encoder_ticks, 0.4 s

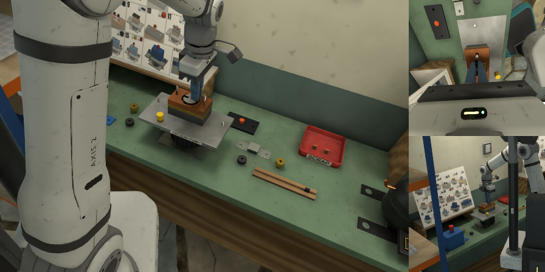R joints -63 13 111 0 57 -88, 267 405 173, 0 0 -100, -49 -87 0, 5. Torso joints 455. Base. Camera 206 -188 648, 11 68 -72, 99 -8 8
1331,2192,3307,2047,2692,1050,5,455,0,0,2048

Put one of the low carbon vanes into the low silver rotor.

1330,2197,3307,2047,2686,1051,0,455,0,0,2048
